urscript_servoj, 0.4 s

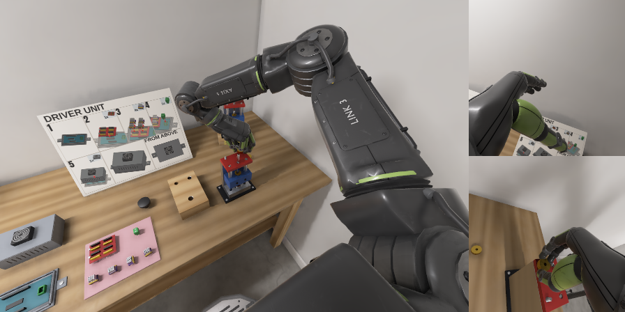R joints 113 23 -129 82 -71 109 -10, 469 -263 179, -6 -11 -99, -55 -83 13, 16, tips 15 32 124, 24 62 125, 6 64 125, -10 40 60, -21 40 54. L joints 104 56 -33 127 66 -93 106, 400 195 607, 65 -64 -41, -76 -54 -37, 96, tips 15 12 123, 21 -106 124, 4 -106 125, -13 -107 122, -28 -104 102. Torso joints 472. Base. Head -29 45. Camera 96 -37 583, 62 -34 -71, -48 -88 0
servoj([1.9680, 0.3998, -2.2594, 1.4277, -1.2404, 1.9006, -0.1826]) # right
rq_move(212) # right
set_thumb([0.015, 0.032, 0.124]) # right
set_index([0.024, 0.062, 0.125]) # right
set_middle([0.006, 0.064, 0.125]) # right
set_ring([-0.010, 0.040, 0.060]) # right
set_little([-0.021, 0.040, 0.054]) # right
servoj([1.8194, 0.9798, -0.5842, 2.2085, 1.1552, -1.6307, 1.8462]) # left
rq_move(0) # left
set_thumb([0.015, 0.012, 0.123]) # left
set_index([0.021, -0.106, 0.124]) # left
set_middle([0.004, -0.106, 0.125]) # left
set_ring([-0.013, -0.107, 0.122]) # left
set_little([-0.028, -0.104, 0.102]) # left
set_torso([0.472])
set_base([0.000, 0.000, 0.0000])
set_head([-0.4996, 0.7870])

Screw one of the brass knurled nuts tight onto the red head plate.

servoj([1.8576, 0.4475, -2.2494, 1.0293, -0.7555, 1.9707, 0.4070]) # right
rq_move(253) # right
set_thumb([0.019, 0.059, 0.113]) # right
set_index([0.022, 0.047, 0.120]) # right
set_middle([0.006, 0.050, 0.119]) # right
set_ring([-0.010, 0.041, 0.057]) # right
set_little([-0.021, 0.041, 0.052]) # right
servoj([1.8231, 0.9808, -0.5812, 2.2097, 1.1595, -1.6330, 1.8468]) # left
set_base([0.000, 0.000, 0.0006])
